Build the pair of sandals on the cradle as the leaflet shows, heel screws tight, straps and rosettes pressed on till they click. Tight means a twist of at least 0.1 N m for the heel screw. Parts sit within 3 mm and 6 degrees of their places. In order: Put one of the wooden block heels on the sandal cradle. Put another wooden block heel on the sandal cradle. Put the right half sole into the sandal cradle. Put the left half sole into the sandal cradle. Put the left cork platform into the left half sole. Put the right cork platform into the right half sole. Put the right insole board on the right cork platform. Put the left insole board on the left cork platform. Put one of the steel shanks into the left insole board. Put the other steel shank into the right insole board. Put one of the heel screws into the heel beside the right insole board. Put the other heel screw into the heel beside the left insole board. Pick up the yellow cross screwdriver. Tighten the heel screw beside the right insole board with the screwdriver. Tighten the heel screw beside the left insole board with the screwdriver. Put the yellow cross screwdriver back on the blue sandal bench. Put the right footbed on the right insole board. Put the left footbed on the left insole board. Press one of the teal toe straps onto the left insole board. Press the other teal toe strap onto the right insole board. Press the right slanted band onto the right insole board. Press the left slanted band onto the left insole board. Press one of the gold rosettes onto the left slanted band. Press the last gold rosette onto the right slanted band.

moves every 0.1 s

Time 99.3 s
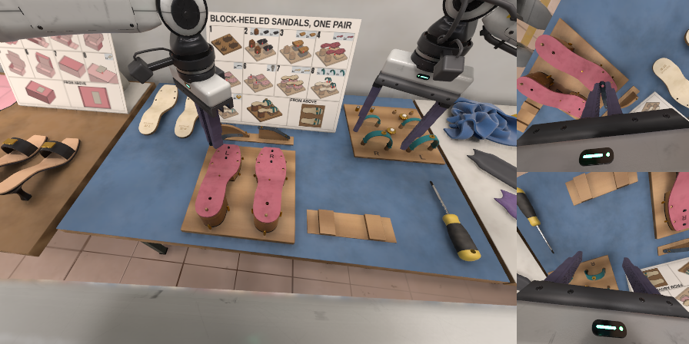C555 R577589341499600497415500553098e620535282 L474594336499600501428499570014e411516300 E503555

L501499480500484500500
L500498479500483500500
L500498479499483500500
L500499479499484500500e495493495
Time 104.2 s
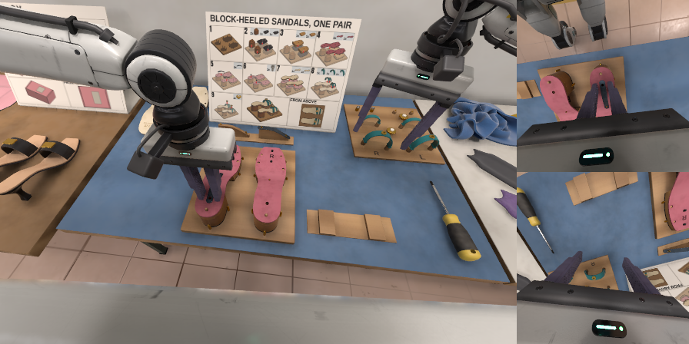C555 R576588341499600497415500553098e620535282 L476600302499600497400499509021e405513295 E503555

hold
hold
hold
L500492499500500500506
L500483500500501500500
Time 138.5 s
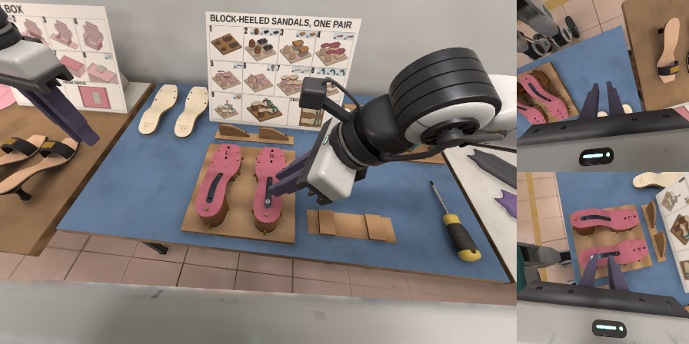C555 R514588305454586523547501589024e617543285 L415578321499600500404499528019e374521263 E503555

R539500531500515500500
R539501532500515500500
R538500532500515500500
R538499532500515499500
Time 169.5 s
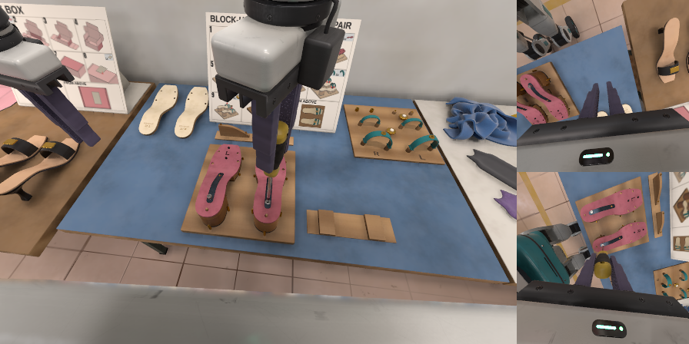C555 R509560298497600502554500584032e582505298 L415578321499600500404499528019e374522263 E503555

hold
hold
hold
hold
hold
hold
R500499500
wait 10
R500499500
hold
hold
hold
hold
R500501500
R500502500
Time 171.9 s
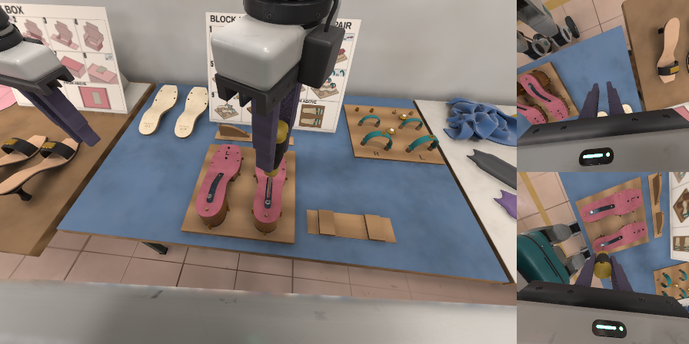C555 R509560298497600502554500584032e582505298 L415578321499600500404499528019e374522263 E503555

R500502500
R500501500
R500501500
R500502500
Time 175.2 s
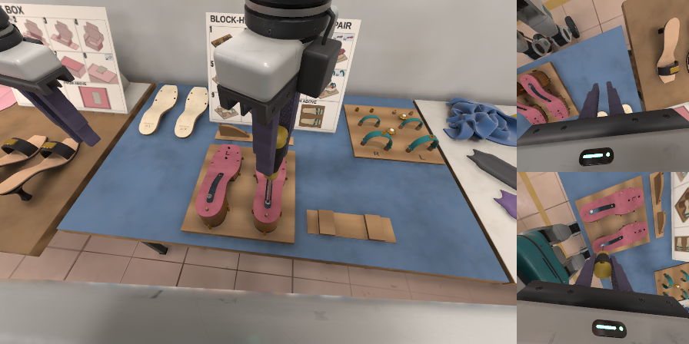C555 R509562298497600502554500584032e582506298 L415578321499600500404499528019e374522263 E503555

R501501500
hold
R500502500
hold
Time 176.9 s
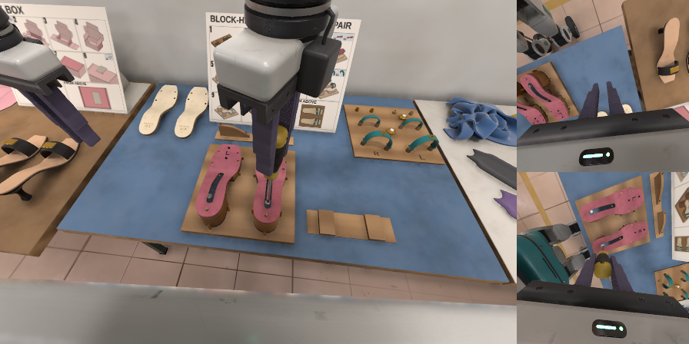C555 R509562298497600502554500584032e582506298 L415578321499600500404499528019e374522263 E503555

hold
R500501500
hold
hold
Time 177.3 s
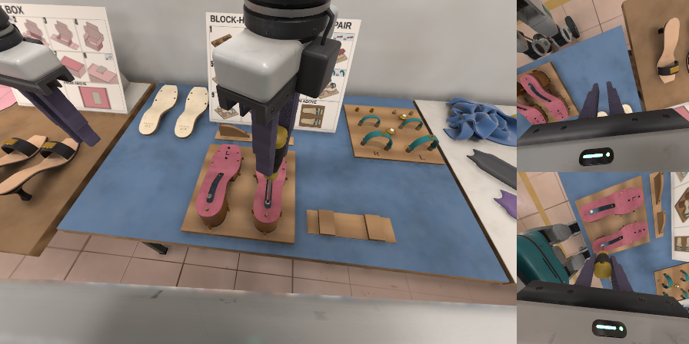C555 R509562298497600502554500584032e582506298 L415578321499600500404499528019e374522263 E503555

R500502500
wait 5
R500499500
hold
R500498500
R500497500
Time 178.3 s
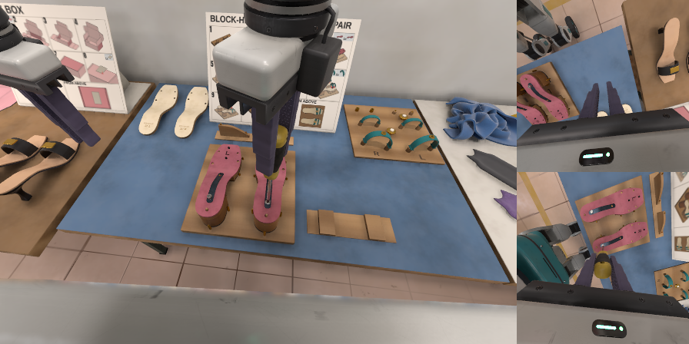C555 R509561298497600502554500584032e582506298 L415578321499600500404499528019e374522263 E503555

R500497500
hold
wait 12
R501500501
hold
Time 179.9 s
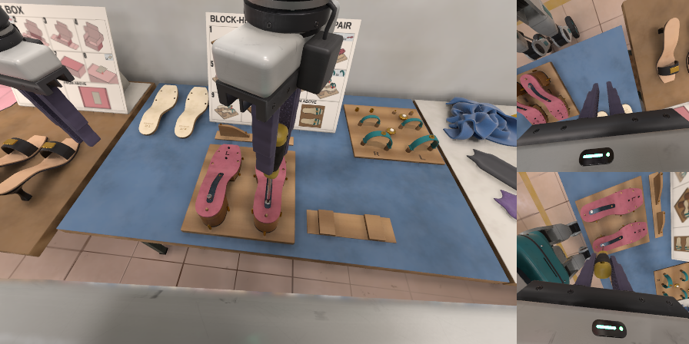C555 R509561298497600502554500584032e582506298 L415578321499600500404499528019e374522263 E503555

hold
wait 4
R499501500
R499502500
R500503500
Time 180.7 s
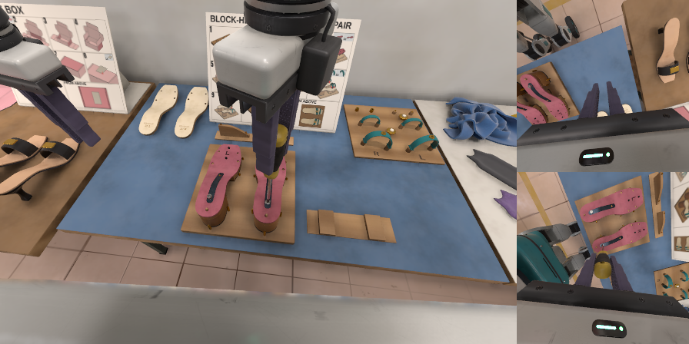C555 R509561298497600502554500584032e582506298 L415578321499600500404499528019e374522263 E503555

hold
R501502500
R500502500
hold
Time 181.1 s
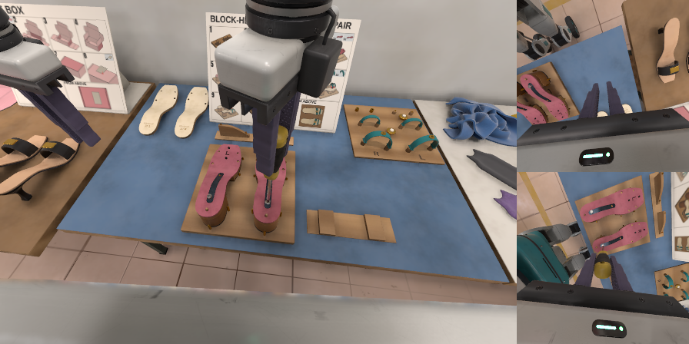C555 R509562298497600502554500584032e583507298 L415578321499600500404499528019e374522263 E503555

R500500500500500500500
hold
hold
hold
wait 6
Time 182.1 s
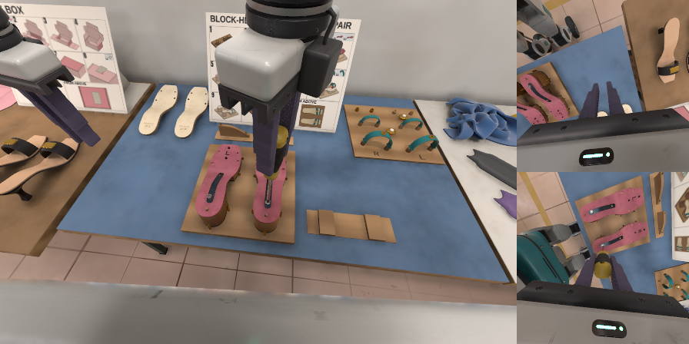C555 R509562298497600502554500584032e583507298 L415578321499600500404499528019e374522263 E503555

hold
R500501500
hold
R500502500
R500502500500502500500
R500502500500505500500
R500502500500507500500
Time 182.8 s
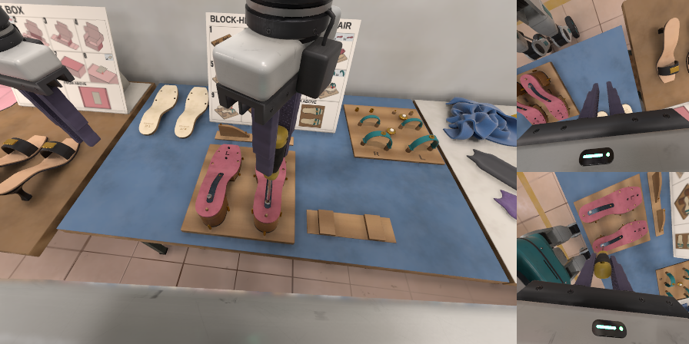C555 R509562298497600502558500582032e583506298 L415578321499600500404499528019e374522263 E503555

R500502500500508500500
R500502500500508500500
R500502500500508500500
R500501500500509500500
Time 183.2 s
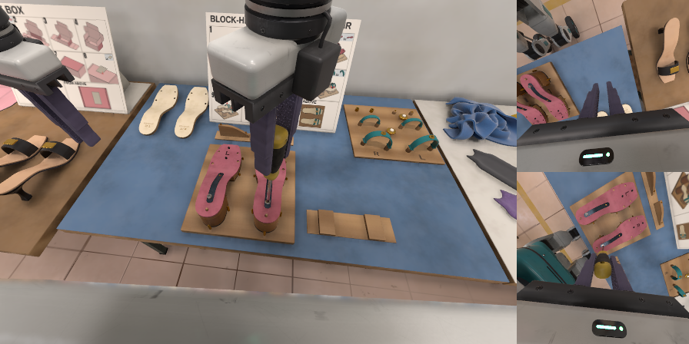C555 R508562298497600502567500574032e583505298 L415578321499600500404499528019e374522263 E503555

R500502500500509500500
R500502500500508500500
R500502500500508500500
R500502501499508500500
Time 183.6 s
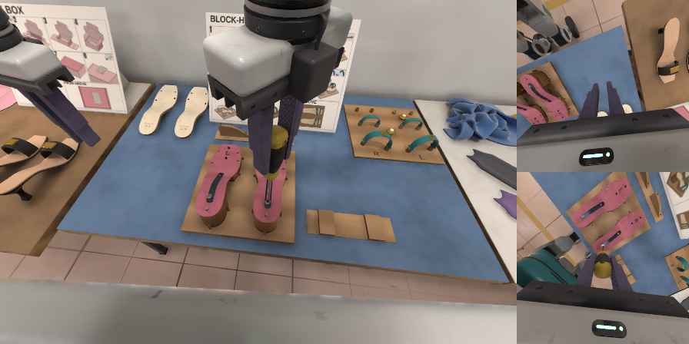C555 R508562298498600503576500565032e583504297 L415578321499600500404499528019e374522263 E503555

R500501501499508500500
R500502500500508500500
R500502500500508500500
R500502500500508500500
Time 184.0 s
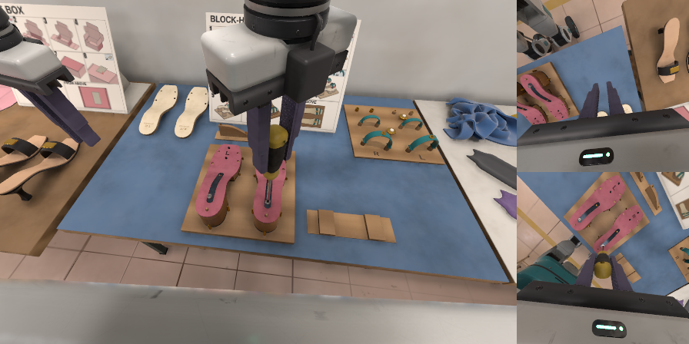C555 R508562298498600502583500556032e583504297 L415578321499600500404499528019e374522263 E503555

R500502500500508500500
R500502500500508500500
R500501500500509500500
R500502500500509500500
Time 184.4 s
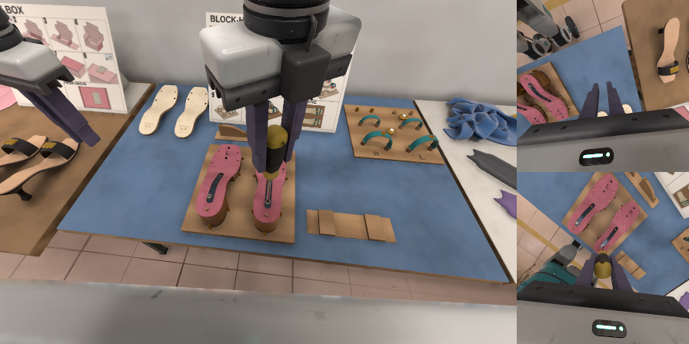C555 R508562298498600503590500544032e583503296 L415578321499600500404499528019e374522263 E503555

R500502500500508500500
R501501500500508500500
R501502500500508500500
R501502500500508500500
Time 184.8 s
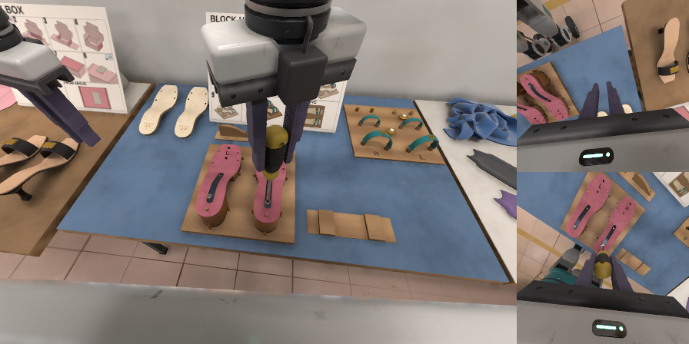C555 R508562298498600503594500534032e583502296 L415578321499600500404499528019e374522263 E503555

R501502500500508500500
R501502500500508500500
R501501500500508500500
R501502500500508500500
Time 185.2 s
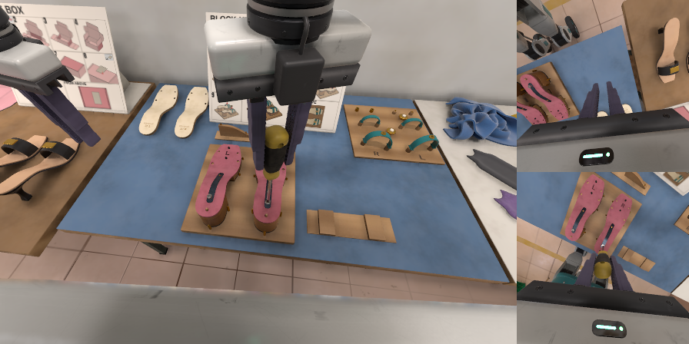C555 R508562298498600503598501522032e584501295 L415578321499600500404499528019e374522263 E503555

R499502500500508499500
R500502500500508499500
R501501500500508500500
R501501501499508500500
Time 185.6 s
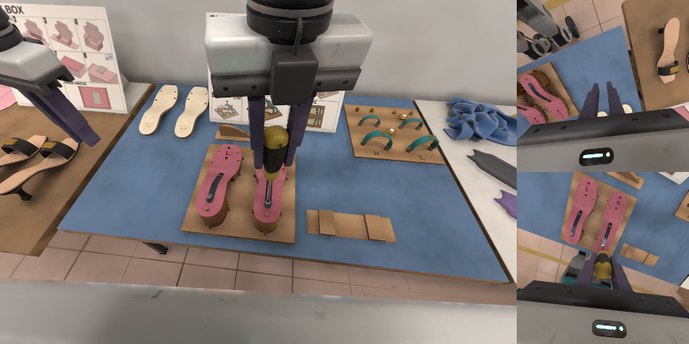C555 R507562298499600503600501510032e584500295 L415578321499600500404499528019e374522263 E503555

R501502501499508500500
R500502500500508499500
R500502500500508499500
R500502500500508499500
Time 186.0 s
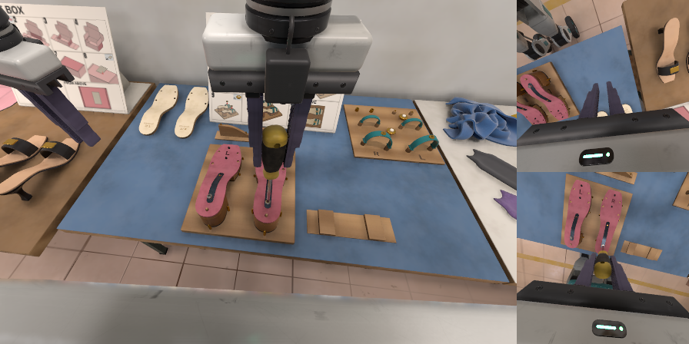C555 R507562299499600503600501498032e583499294 L415578321499600500404499528019e374522263 E503555

R501501500500508500500
R501501500500508500500
R500502500500508499500
R500502500500508499500
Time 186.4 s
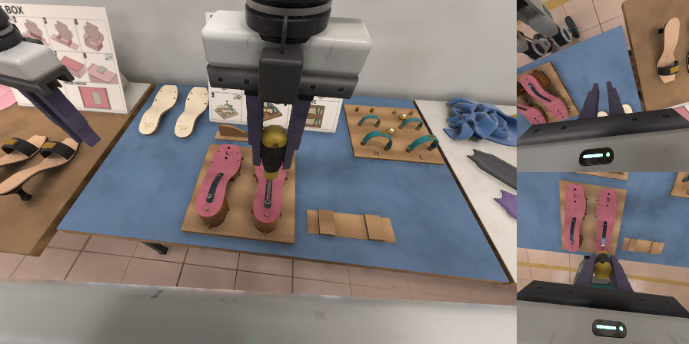C555 R507562299500600503599501485032e583498294 L415578321499600500404499528019e374522263 E503555

R500501500500508499500
R501501500500508500500
R501502500500508500500
R501502500500508500500
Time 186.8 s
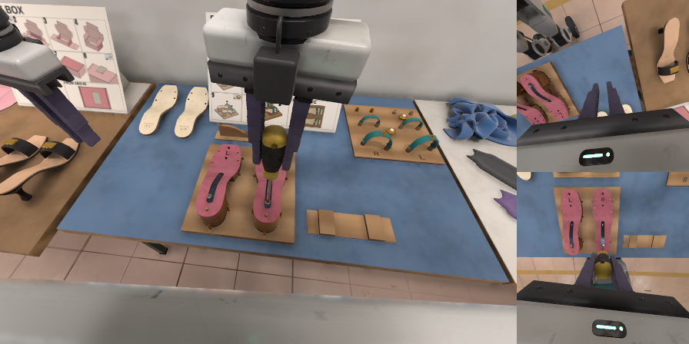C555 R507562299500600503596501473032e584497293 L415578321499600500404499528019e374522263 E503555

R500502500500508499500
R500501500500508499500
R500501500500508499500
R501502500500508500500
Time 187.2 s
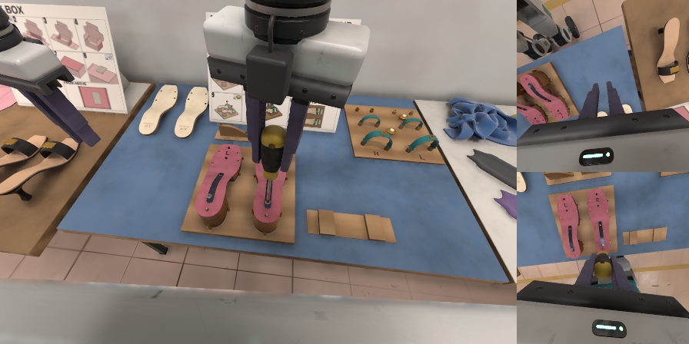C555 R506562299500600503592501462032e583496293 L415578321499600500404499528019e374522263 E503555

R501502500500508500500
R502501500500508500500
R500501500500508499500
R500502500500508499500
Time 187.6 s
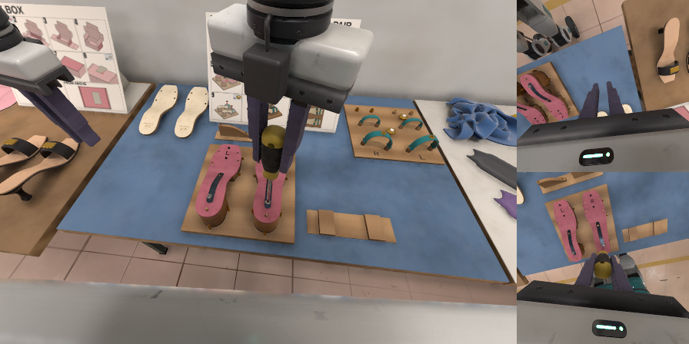C555 R506562299500600503587501451032e584495292 L415578321499600500404499528019e374522263 E503555

R500502500500508499500
R500501501499508499500
R500501501499508499500
R502502500500508500500
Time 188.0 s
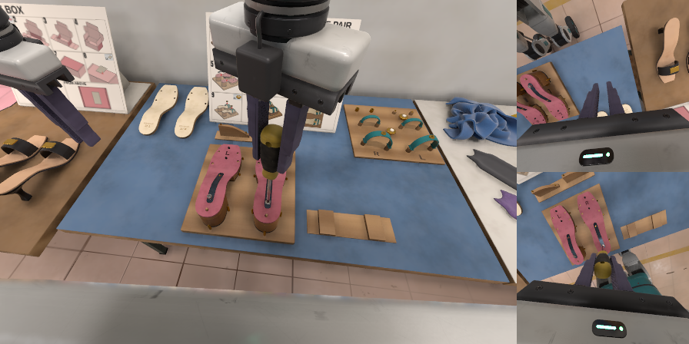C555 R506562300501600502580500441032e583494292 L415578321499600500404499528019e374522263 E503555

R502502500500508500500
R500501500500508499500
R500501500500508499500
R500502500500508499500
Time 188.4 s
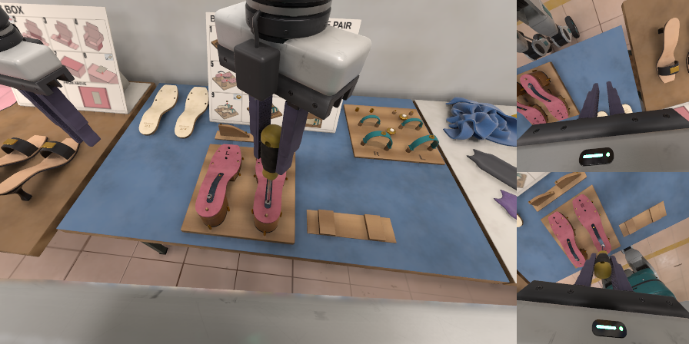C555 R506562300501600502572501431032e583493291 L415578321499600500404499528019e374522263 E503555

R502502500500508500500
R500501500500508499500
R500501499500508499500
R500502499500508499500
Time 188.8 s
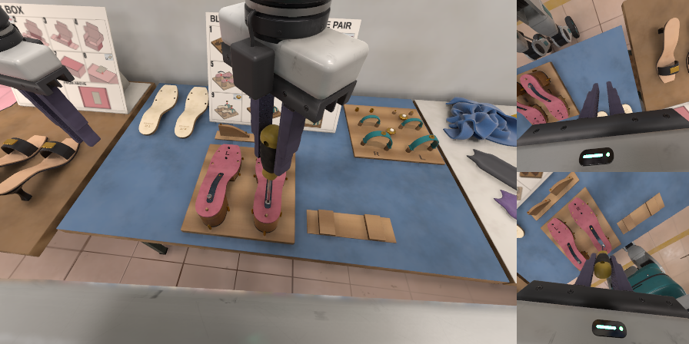C555 R506562300502600502563501423032e583492290 L415578321499600500404499528019e374522263 E503555

R502502499500508500500
R502502501499508500500
R500501501499508499500
R500501499500508499500
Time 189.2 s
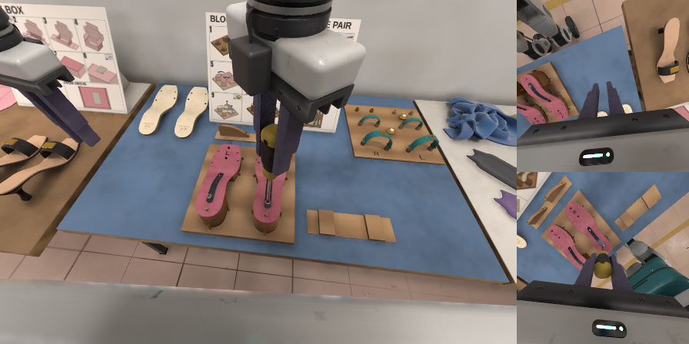C555 R506562300501600501554500416032e583491289 L415578321499600500404499528019e374522263 E503555

R500502499500508499500
R500502499500508499500
R500501501499508499500
R502502501499507500500
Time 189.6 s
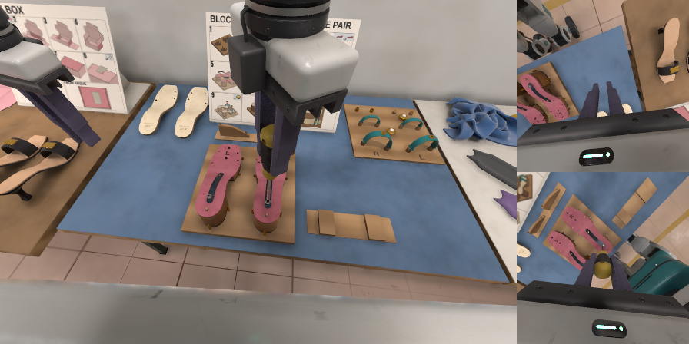C555 R506562301502600501543500410032e583490289 L415578321499600500404499528019e374522263 E503555

R502502499500508500500
R500501499500508499500
R500501499500508499500
R501502500499508499500
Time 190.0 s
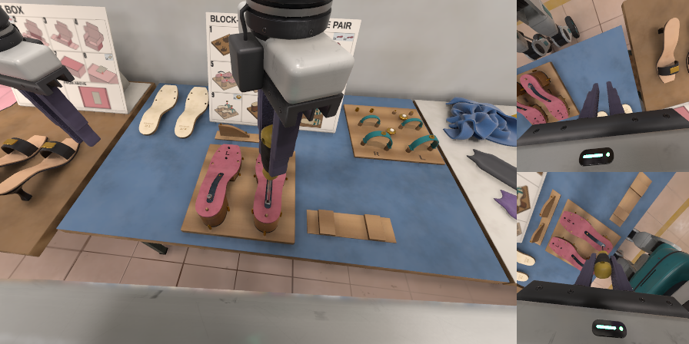C555 R506562301502600501532501405032e583489288 L415578321499600500404499528019e374522263 E503555

R500502500499508499500
R500502499500508499500
R500502499500508499500
R502501500499508500500
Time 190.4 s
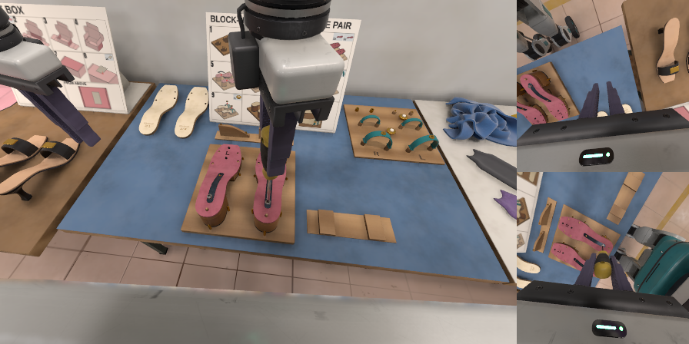C555 R506562301502600501520501402032e582488287 L415578321499600500404499528019e374522263 E503555

R502501500499508500500
R500502499500506499500
hold
hold
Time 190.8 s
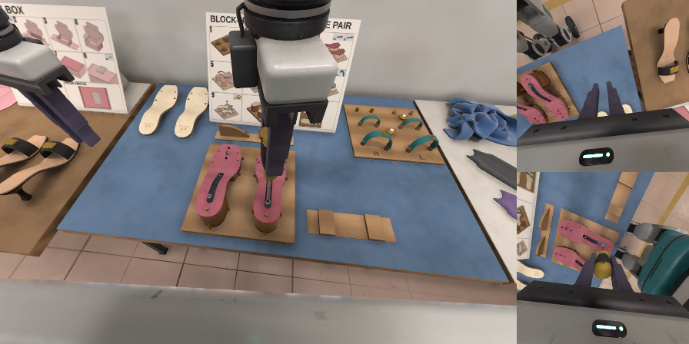C555 R506562301502600501513501401032e582487287 L415578321499600500404499528019e374522263 E503555

R502502500499500500500
hold
hold
R499499500500500499500
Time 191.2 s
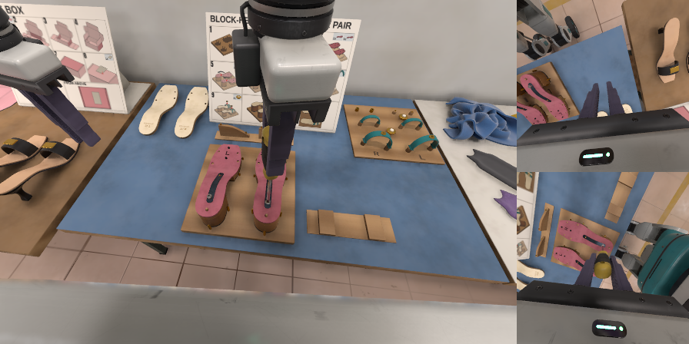C555 R507562301502600501512501401032e583487286 L415578321499600500404499528019e374522263 E503555

R499498500
R500497500
R500496500
R500497500
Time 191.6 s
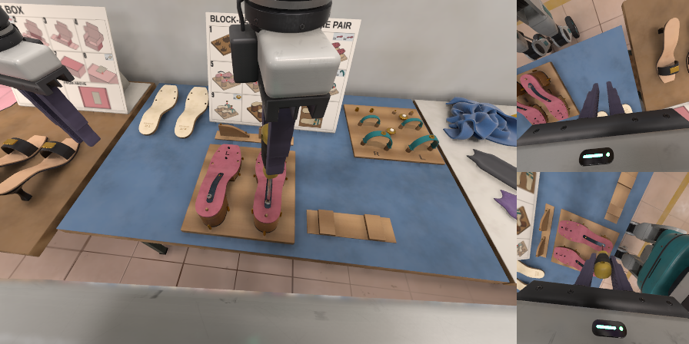C555 R506561301502600501512500401032e582487286 L415578321499600500404499528019e374522263 E503555

hold
hold
hold
R500499500500490500500
R500500500500473500500
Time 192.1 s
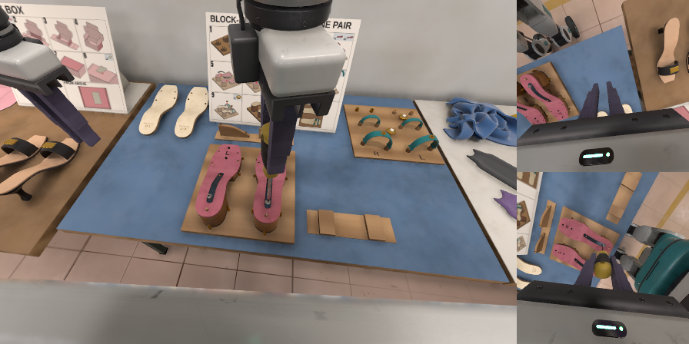C555 R506560301502600501524500403032e582487287 L415578321499600500404499528019e374522263 E503555

R500500500500461500500
R501500501500457500500
R500500501500457500500
R500500500500457500500
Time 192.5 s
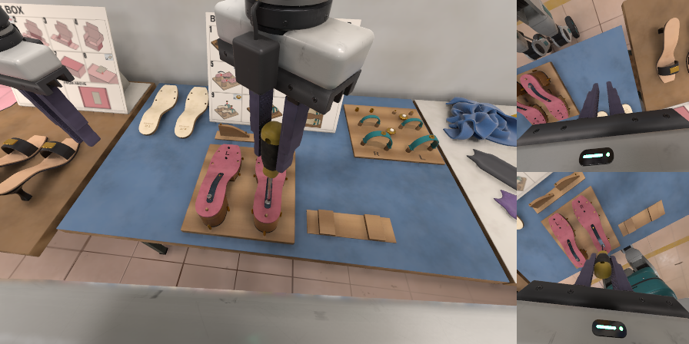C555 R506561300501600502577500437032e583493291 L415578321499600500404499528019e374522263 E503555

R500500500500457500500
R500500500500457500500
R499500500500457500500
R500500500500457500500
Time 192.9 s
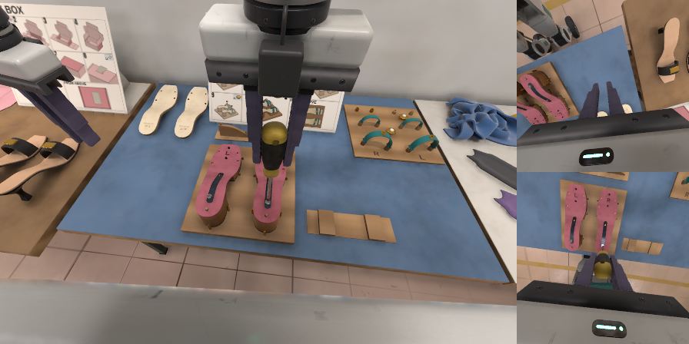C555 R507561299500600502600500497032e583499294 L415578321499600500404499528019e374522263 E503555

R500500500500457500500
R500500500500457500500
R500500500500457500500
R500500500500457500500
